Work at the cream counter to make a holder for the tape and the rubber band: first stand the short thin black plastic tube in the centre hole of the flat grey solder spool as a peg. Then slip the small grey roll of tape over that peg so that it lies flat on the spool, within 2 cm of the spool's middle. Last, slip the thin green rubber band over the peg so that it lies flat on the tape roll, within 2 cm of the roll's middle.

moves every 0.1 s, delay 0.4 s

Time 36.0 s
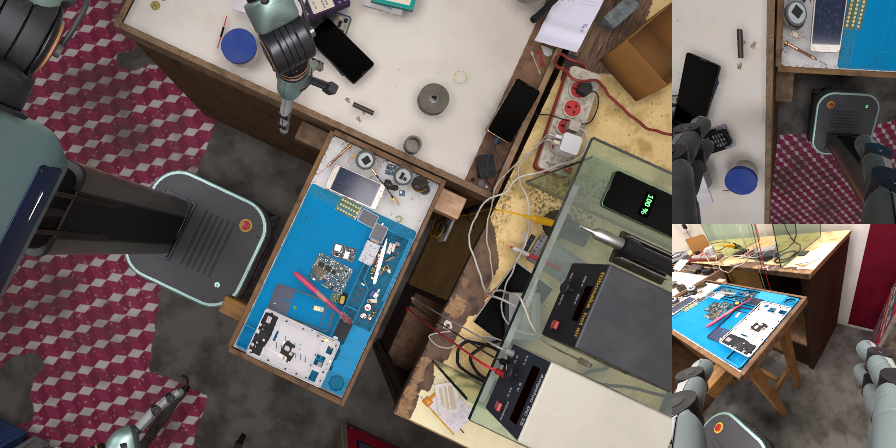C586 R417750155584550520516514402126t500425646i512574647m488574647e314670173 L479731328500600500458500409126t500575645i512426647m488426647e444624380

R499499500 L499499500
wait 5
R500500500
hold
hold
L501501500500500499500t500499500i500501500m500501500
L506509502499503496500t500491500i500509500m500509500
L512518505498505493500t500488500i500512500m500512500
L519528508498507490500t500489500i500511500m500511500
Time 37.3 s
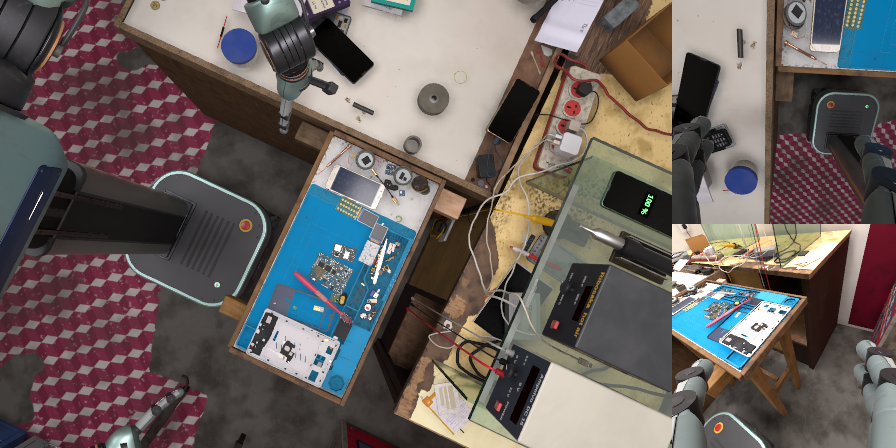C586 R417750155584550520516514402126t500425646i512574647m488574647e314670173 L479731328500600500458500409126t500575645i512426647m488426647e444623380

L525535509498508487500t500492500i500511500m500511500
L528540510497509486500t500493500i500511500m500511500
L528539510497509487500t500494500i500511500m500511500
L528539510498509487500t500494500i500511500m500511500
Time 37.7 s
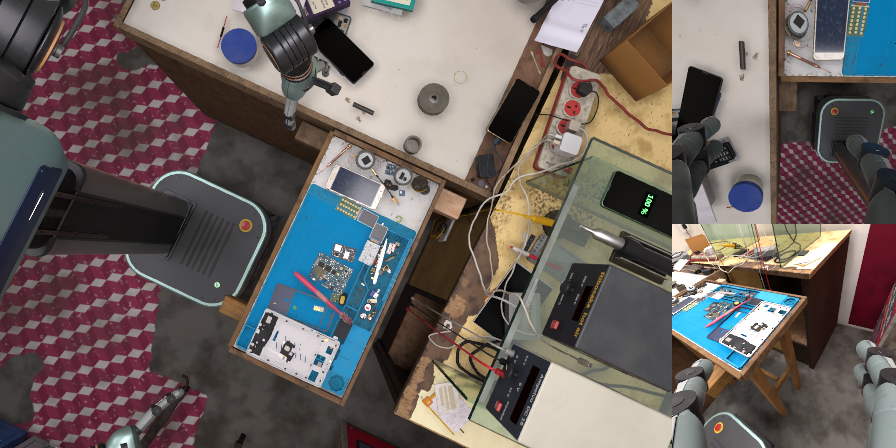C586 R417750155584550520516514402126t500425646i512574647m488574647e314670173 L485738330509600497452502412109t500564646i512438647m488438647e431640380

L528539510498509486500t500494499i500511496m500511496
L527539510497509485500t500493499i500511492m500511492
L526538510497509485500t500492500i500513486m500513486
L521530509498508487500t500491497i500512487m500512487
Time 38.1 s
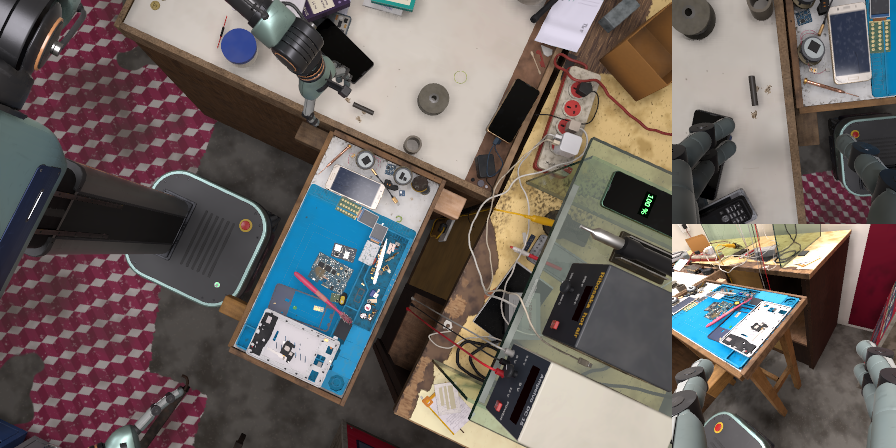C586 R417750155584550520516514402126t500425646i512574647m488574647e314670173 L498756334526596491441508419088t500556646i512450647m488450647e420661370

L516523507498507489500t500491494i500511492m500511492
L513520506498506490500t500491490i500510497m500510497
L510517505498506490500t500487487i500510499m500510499
L506512504499505492500t500489490i500506500m500506500
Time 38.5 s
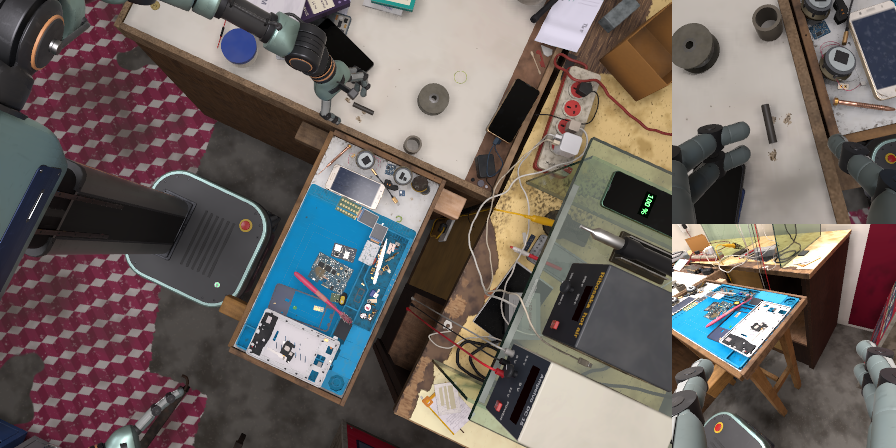C586 R417750155584550520516514402126t500425646i512574647m488574647e314670173 L508770337541590483434516426066t500548645i512465636m488465636e419671361

L503505503500503495500t500492494i500505500m500505500
Lt500495498i500503500m500503500
Lt500495500
Lt500494500
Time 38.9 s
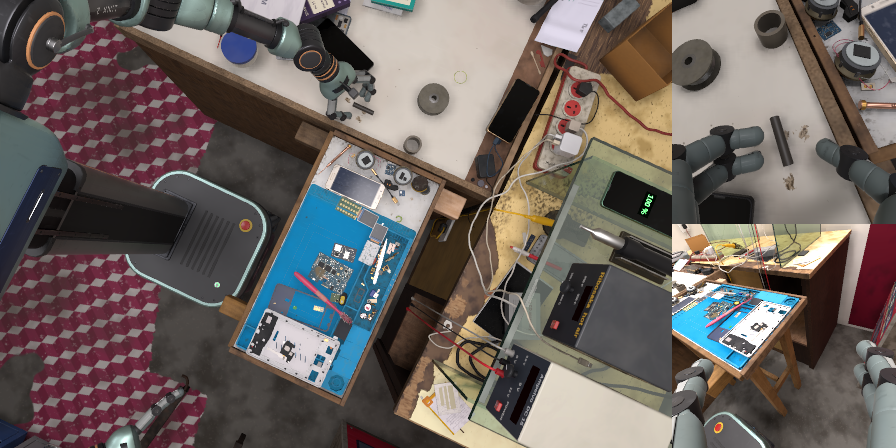C586 R417750155584550520516514402126t500425646i512574647m488574647e314670173 L513778339551582475430523432039t500533633i512477631m488477631e423677353

Li500501499m500501499
Lt500493498i500505498m500505498
Lt500499500i500501500m500501500
Lt500496498i500504499m500504499
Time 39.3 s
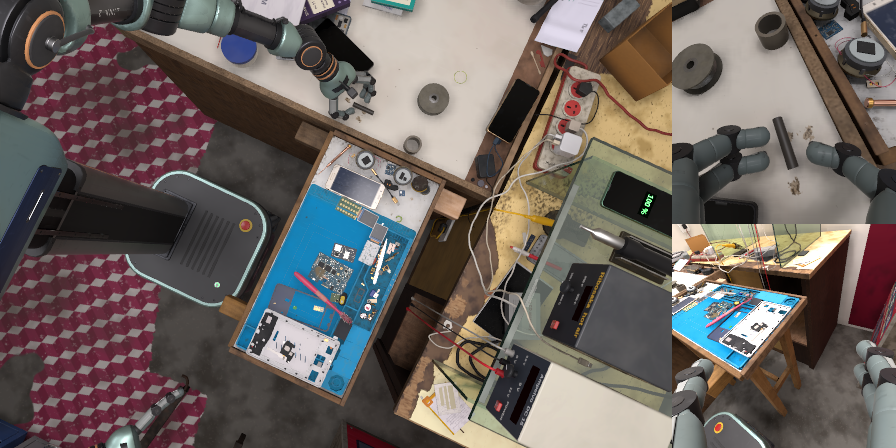C586 R417750155584550520516514402126t500425646i512574647m488574647e314670173 L514779339553581474430525433028t500526630i512481631m488481631e424678351

L499499501t500499501i500498501m500498501
Lt500499501
hold
hold
R499500500
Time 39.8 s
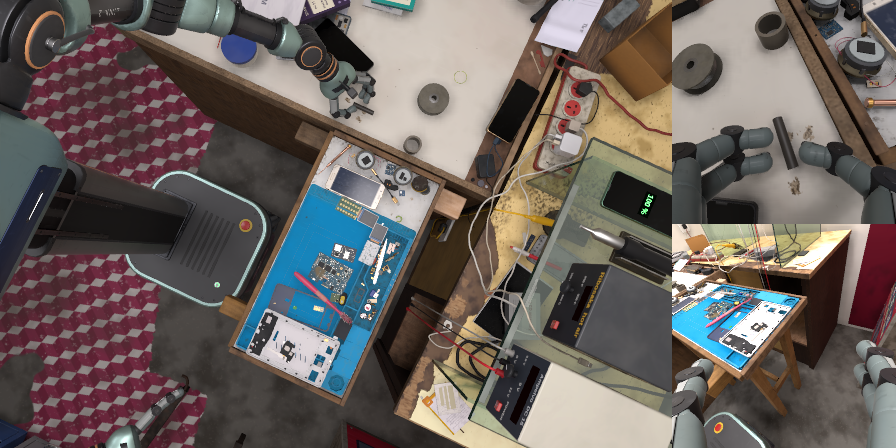C586 R417750155584550520516514402126t500425646i512574647m488574647e314670173 L514779339553581475430525433020t500520629i512484630m488484630e424678351

R499502500
R499506500e500506500 Le496503506
R500509500e499510499 L500498500e494506510
R500511500e499512499 Le493506512
R499513500e500514500 Le494506513
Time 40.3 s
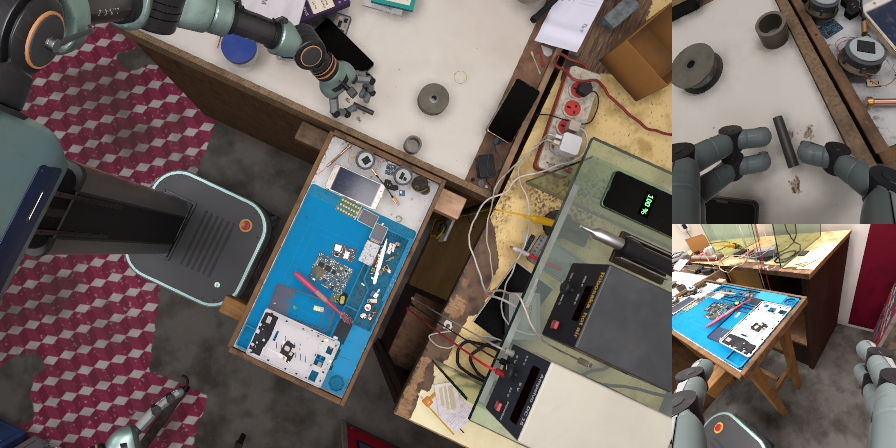C586 R417750155584550520516514402126t500425646i512574647m488574647e314671173 L514779340553581475430525433021t500520630i512482631m488482631e424678351

R499516500e500517500 Le494507514
R499518500e499518500 Le494507516
R500519500e500520500 Le495507517
R500520500e500521500 Le496506517
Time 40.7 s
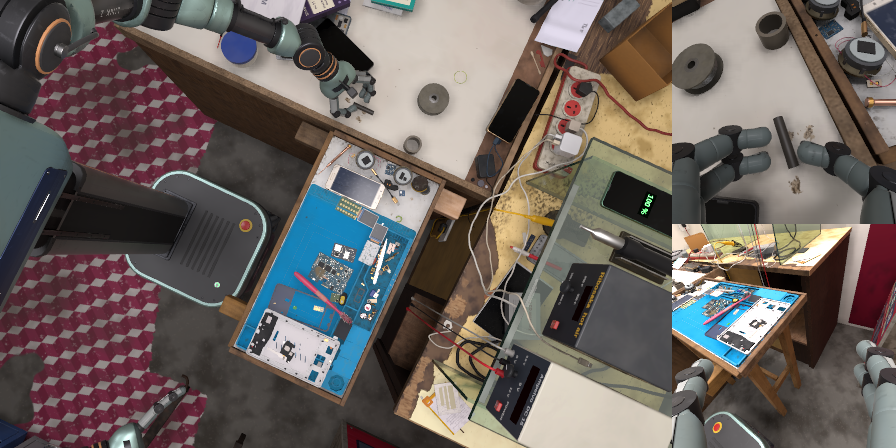C586 R417755155584550520516514402126t500425646i512574647m488574647e314676173 L514779340553581475430525433021t500520630i512482631m488482631e422680356

R500520500e500520500 Le498505516
R499520500e500520500 Le499504516
R499519500e500520500 Le501503516
R499519500e499519499 Le502502515
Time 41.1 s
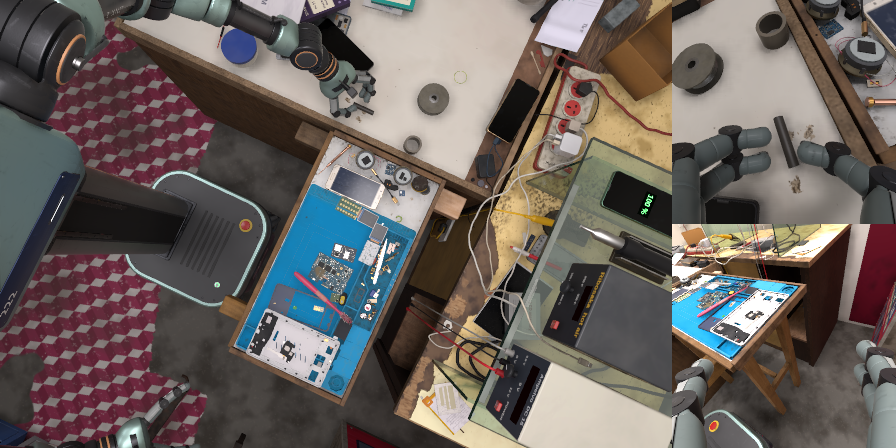C586 R417762155584550520516514402126t500425646i512574647m488574647e314682173 L514779340553581475430525433021t500520630i512482631m488482631e420683361

R500517500e499518499 L499500500e503501514
R500515500e500516499 Le503500512
R499512500e500513500 Le504499509
R499510500e500510500 Le503499507
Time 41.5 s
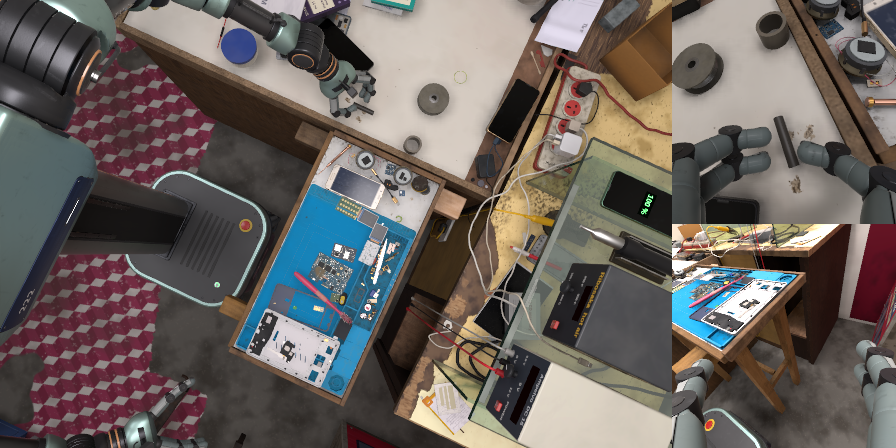C586 R417771155584550520516514402126t500425646i512574647m488574647e314691173 L514779340553581475430525433021t500520630i512482631m488482631e420684368

R499507499e500507500
R500504499e500504500 L500500499
R500501500
hold
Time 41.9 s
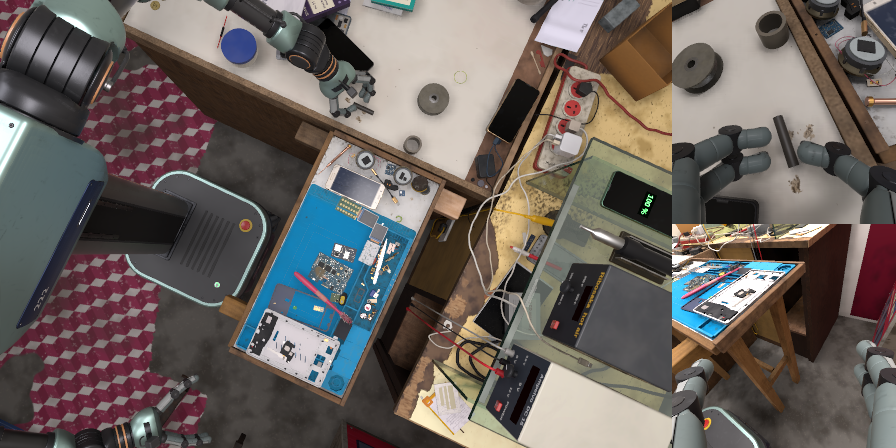C586 R417778155584550520516514402126t500425646i512574647m488574647e314698173 L514779340553581475430525433021t500519630i512482631m488482631e422684374

hold
L500508501
L500516502
L500517501
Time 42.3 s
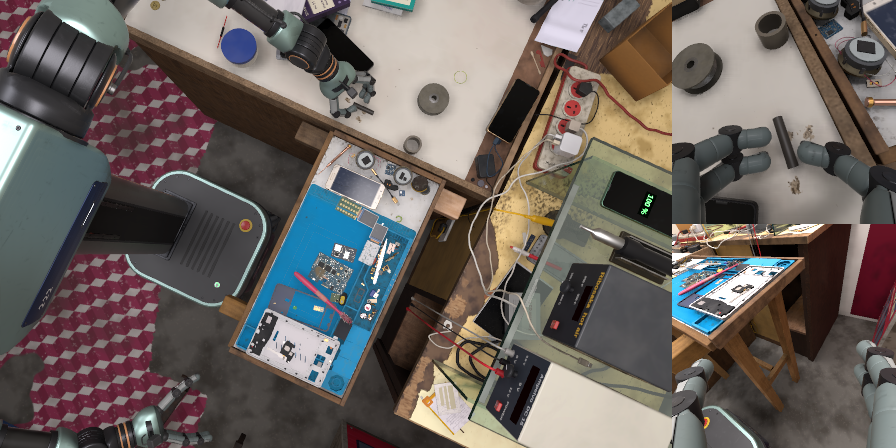C586 R417780155584550520516514402126t500425646i512574647m488574647e314700173 L514779340553581475430525433021t500520630i512482631m488482631e422684375

L500514500501500500500
L499511500
L499507499
hold
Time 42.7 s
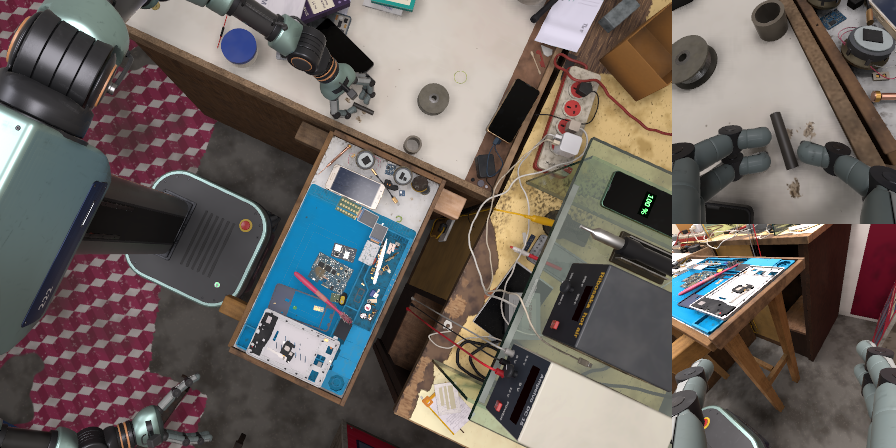C586 R417780155584550520516514402126t500425646i512574647m488574647e314700173 L514784340553581474430525433021t500520630i512482631m488482631e421688372

Lt500495501i500505500m500505500
L500503501
Li500505500m500505500
Lt500496500i500505500m500505500
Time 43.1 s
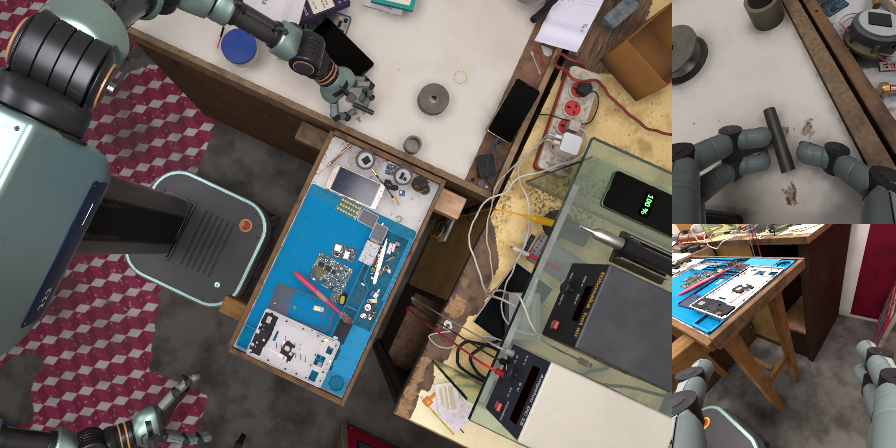C586 R417780155584550520516514402126t500425646i512574647m488574647e314700173 L514787340553581475430525433019t500518629i512482631m488482631e420693369

Li500505500m500505500
Lt500496500i500505500m500505500
Lt500496500i500505500m500505500
Lt500501500i500505500m500500501
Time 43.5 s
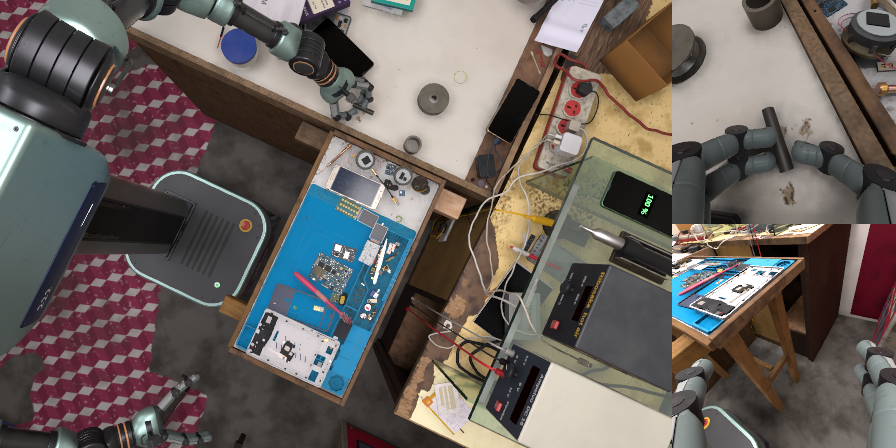C586 R417780155584550520516514402126t500425646i512574647m488574647e314700173 L513787339553581475430525433011t500515630i512487631m488487631e420693369

Lt500500499i500501500
Lt500497498m500502499
L499501501t500495497i500499499m500503498
L499498501
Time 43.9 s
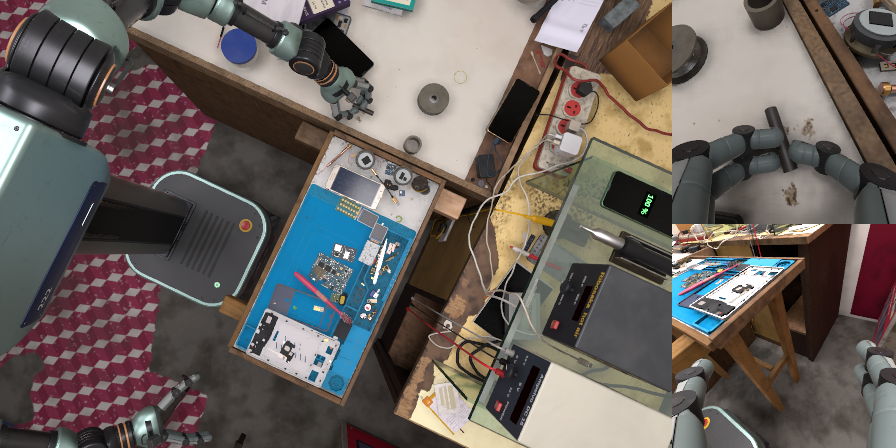C586 R417780155584550520516514402126t500425646i512574647m488574647e314700173 L514787340553581475430525433005t500512630i512492631m488490631e420693368

L500494501t500496498i500501500m500504499
L500488500t500498499i500501500
L499488500t500499500i500500501m500504499
hold
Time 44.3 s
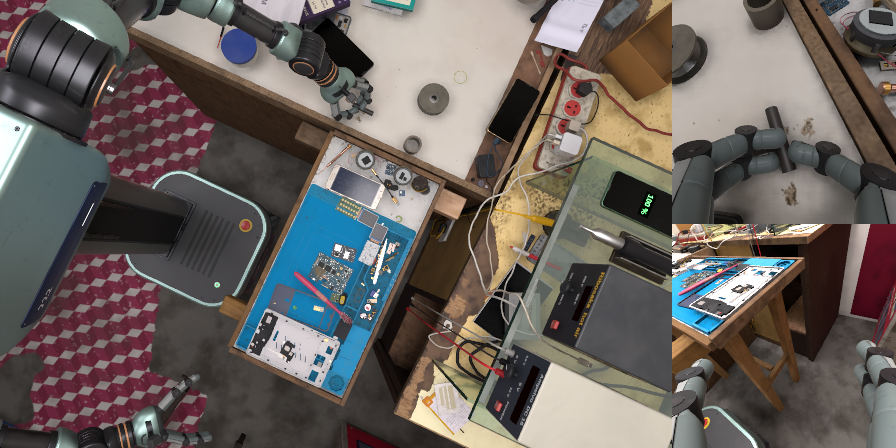C586 R417780155584550520516514402126t500425646i512574647m488574647e314700173 L514787340553581475430525433004t500512629i512493629m488489630e420693369

L500498499i500499500
hold
hold
L501496500503503500500
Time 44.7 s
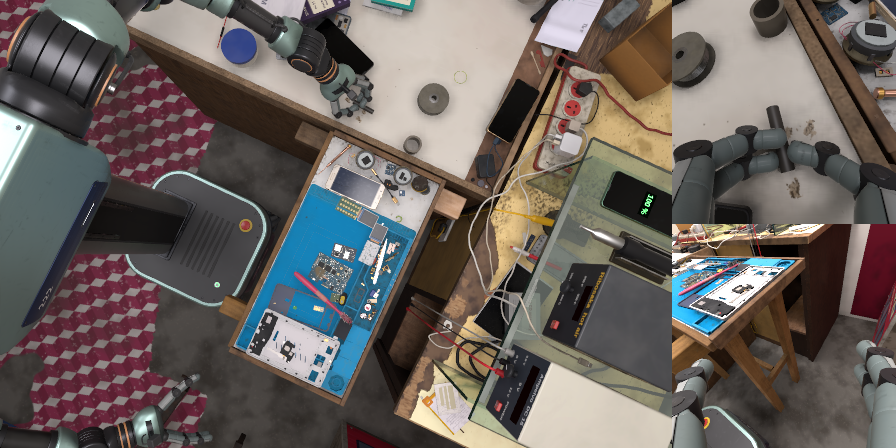C586 R417780155584550520516514402126t500425646i512574647m488574647e314700173 L514783340553581475430525433003t500512630i512493630m488489631e421689372

L502493500506508500500
L505491501509511500500
L507489501512513500500
L509488500513515500500
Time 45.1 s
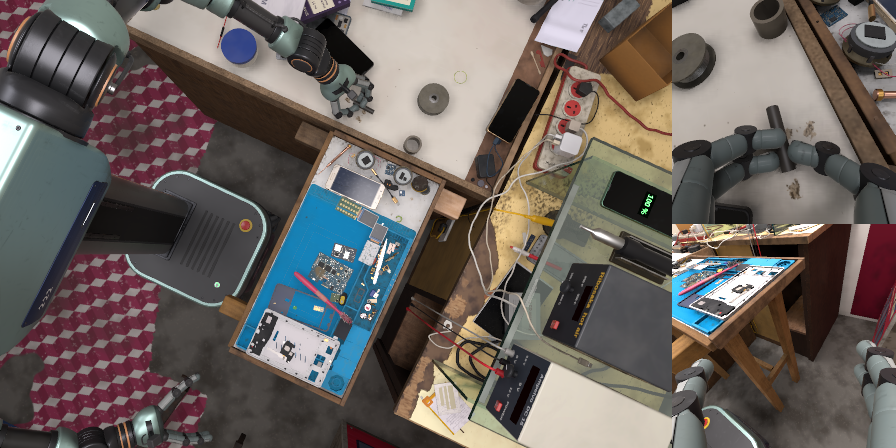C586 R417780155584550520516514402126t500425646i512574647m488574647e314700173 L514783340553581475430526434004t500512630i512493630m488489631e421689372

L511489501512515501500
L511490501512514501500
L512490501512515500500
L514490501512515500500
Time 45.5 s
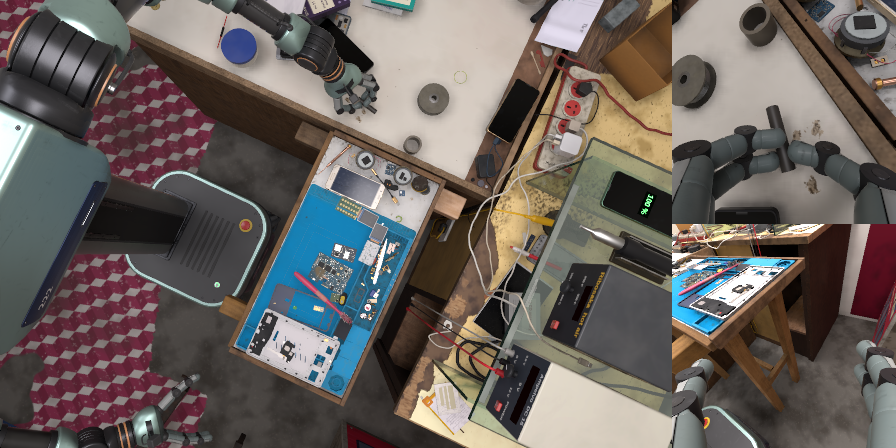C586 R417780155584550520516514402126t500425646i512574647m488574647e314700173 L517779340548585479418536455004t500512630i512493630m488489631e425686373

L515491502513514501500
L515492502513514501500
L516492502512515500500
L517493501512515500500
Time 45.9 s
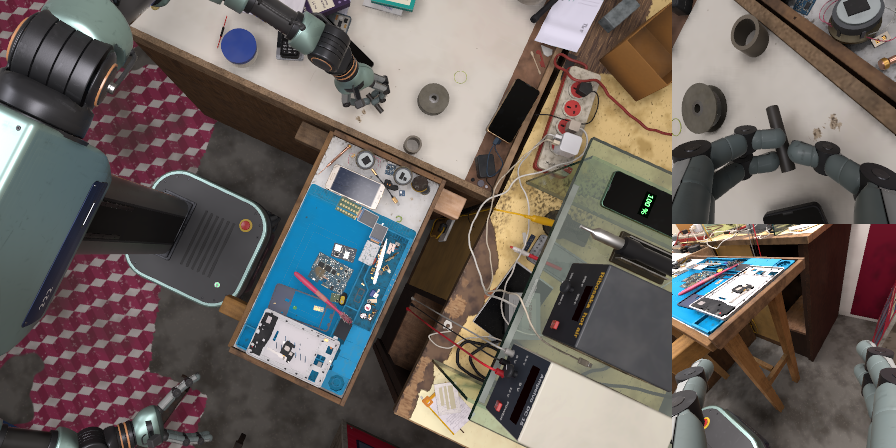C586 R417780155584550520516514402126t500425646i512574647m488574647e314700173 L522776341544588484411540478004t500512630i512493630m488489631e429686372

L517493502513514500500
L518494501513514500500
L517495502512514500500
L517495502512514501500
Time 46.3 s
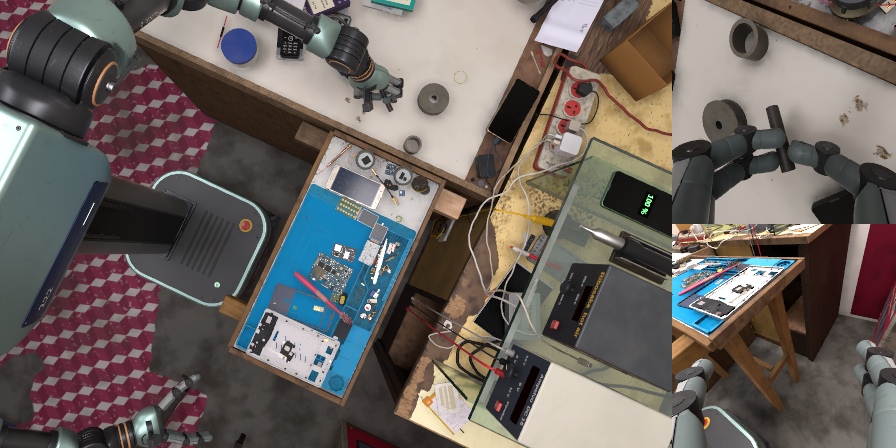C586 R417780155584550520516514402126t500425646i512574647m488574647e314700173 L529772342540591492409541509004t500512630i512493630m488489631e434691367

L517495502512514501500
L518496501513515500500
L517496502513515500500
L517496502512514500500
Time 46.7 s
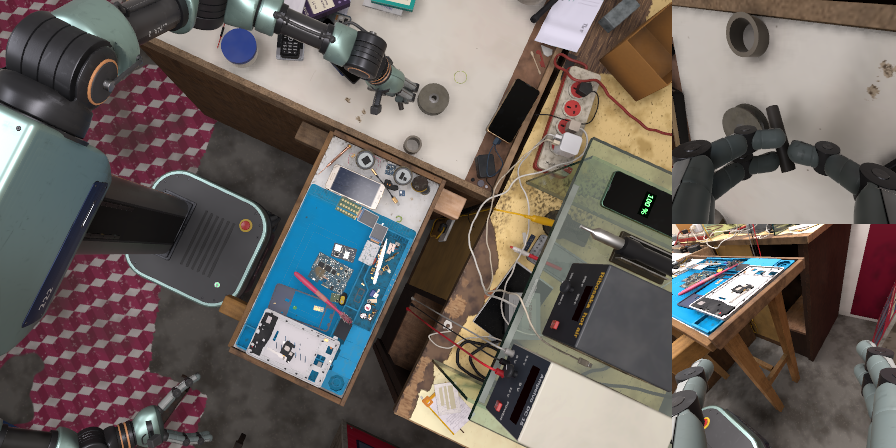C586 R417780155584550520516514402126t500425646i512574647m488574647e314700173 L537770343539592501414536535004t500512630i512493630m488489631e440695360

L516497502512514500500
L516498501512514500500
L516499502513514500500
L515500502513515500500
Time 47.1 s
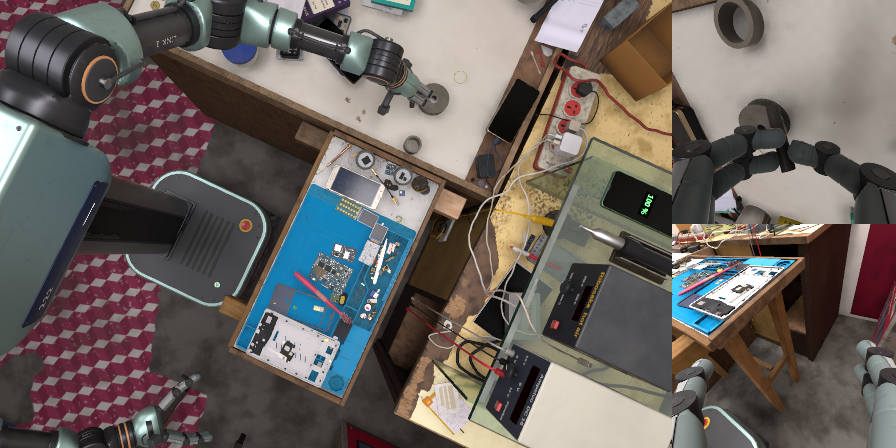C586 R417780155584550520516514402126t500425646i512574647m488574647e314700173 L545769344539592509424527559004t500512630i512493630m488489631e446699352

L514500502512515500500
L512500501512514500500
L511501501513514500500
L510502501512514500500
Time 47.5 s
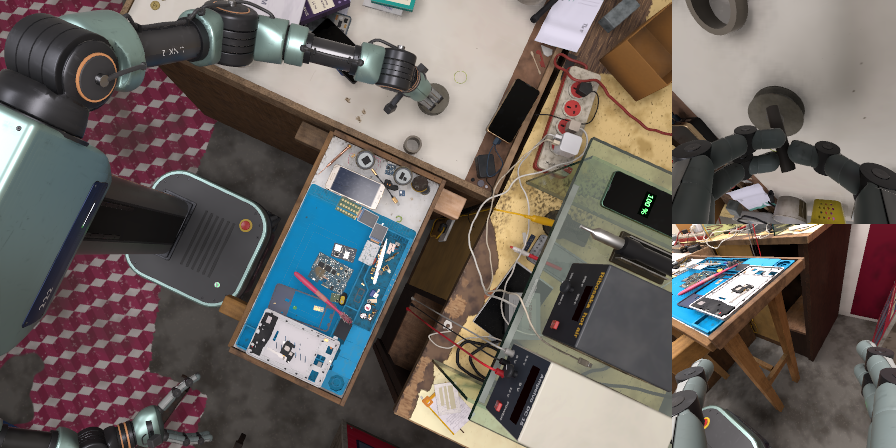C586 R417780155584550520516514402126t500425646i512574647m488574647e314700173 L552769345541590517437515576004t500512630i512493630m488489631e450701347

L510502501512514500500
L508503501512515500500
L506503501512514500500
L504503501510511500500
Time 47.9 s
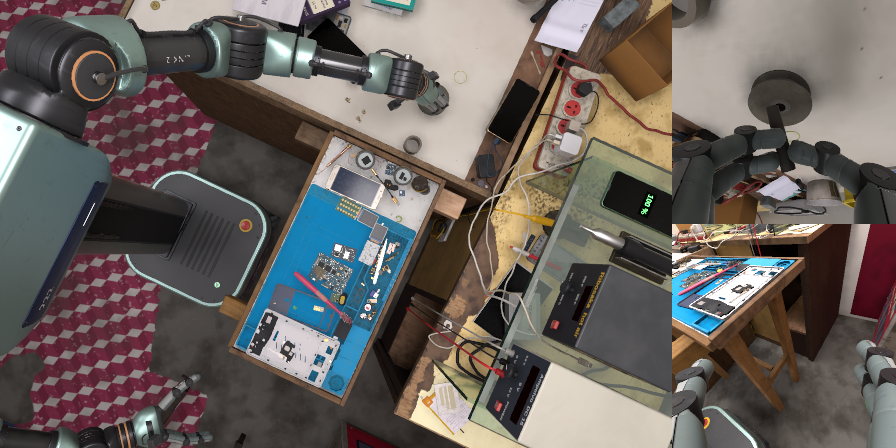C586 R417780155584550520516514402126t500425646i512574647m488574647e314700173 L558770346546586524458497591004t500512630i512493630m488489631e454702339

L502501500507508500500
L500500500504505500500
hold
hold
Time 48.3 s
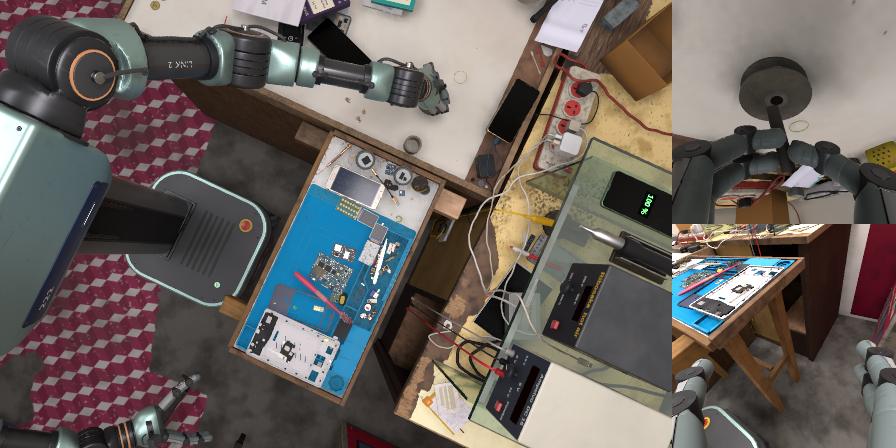C586 R417780155584550520516514402126t500425646i512574647m488574647e314700173 L561771346550582528475483595004t500512630i512493630m488489631e455703336

L499502502
L499505503500500501500
L500505502
L501504501
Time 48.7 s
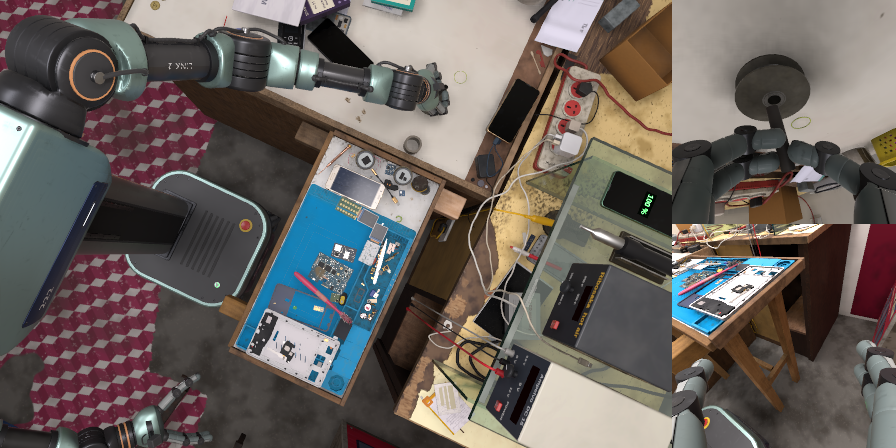C586 R417780155584550520516514402126t500425646i512574647m488574647e314700173 L562772346552581529481478596004t500512630i512493630m488489631e455703335

hold
hold
hold
L499499501
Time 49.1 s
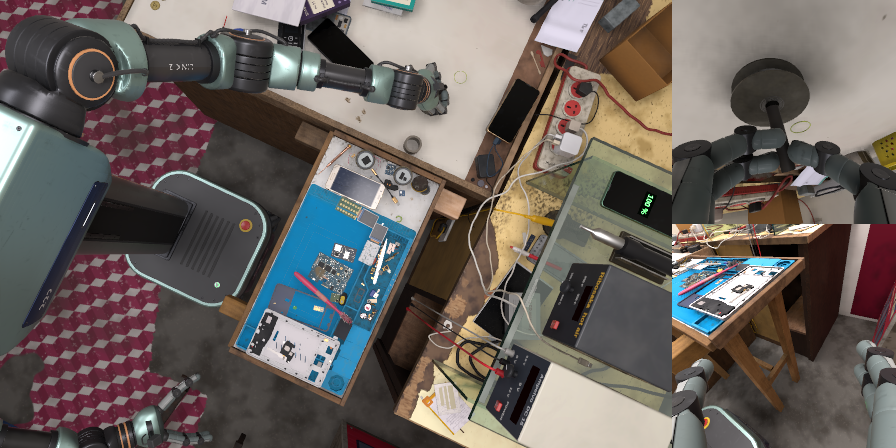C586 R417780155584550520516514402126t500425646i512574647m488574647e314700173 L562774347551581529482478596004t500512630i512493630m488489631e457703334

hold
L499499501500501500500
hold
L500500501
hold
L501501500
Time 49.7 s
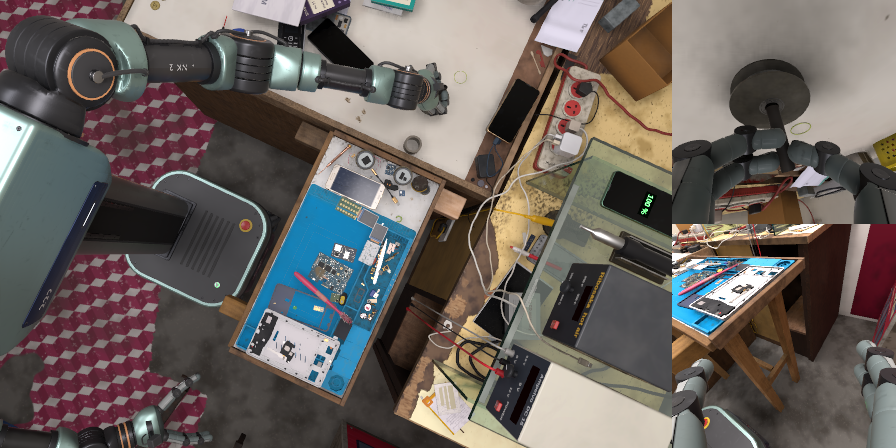C586 R417780155584550520516514402126t500425646i512574647m488574647e314700173 L562774347551581529482478596004t500512630i512493630m488489631e457703334

L501501501
L500501501501500499500
L499501500502500497500
L497501499504500493500m500504497
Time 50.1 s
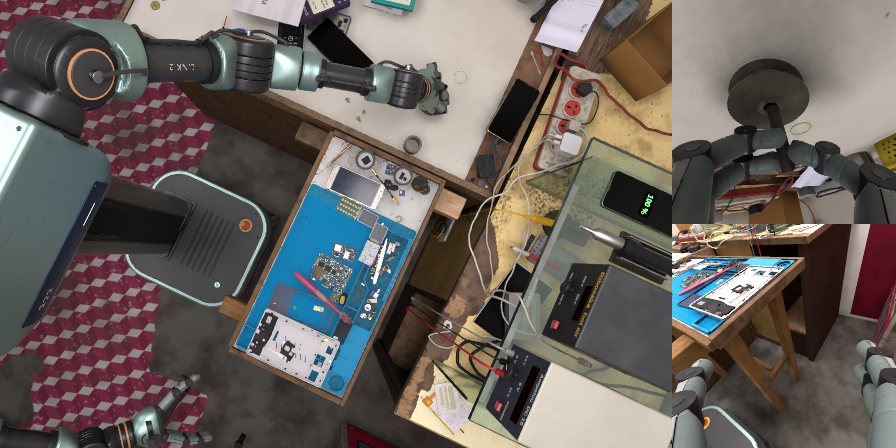C586 R417780155584550520516514402126t500425646i512574647m488574647e314700173 L563775347551581528482477596004t500512630i512493630m488489631e457703334

L495501499505500490500
L494502498506500488500i500500501
L495502497506500488500
L496501498504500493500t500498499
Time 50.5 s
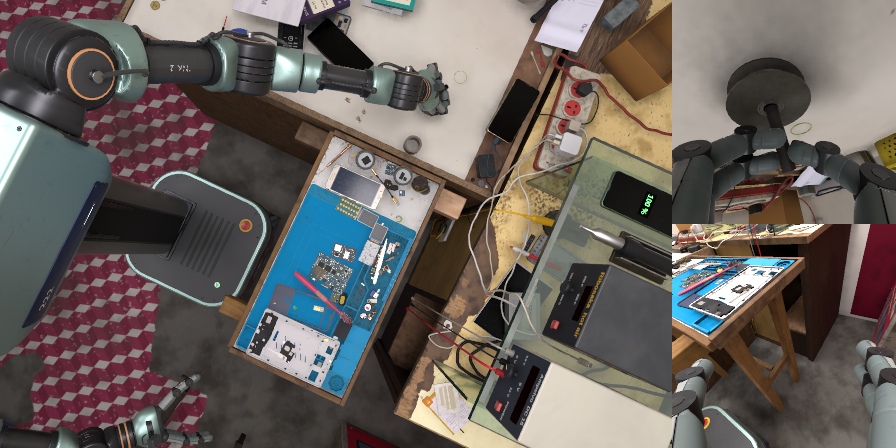C586 R417780155584550520516514402126t500425646i512574647m488574647e314700173 L563776347552580529482476596004t500512630i512493629m488490631e457703333

hold
hold
hold
L498502500502500496500t500497498m500505497
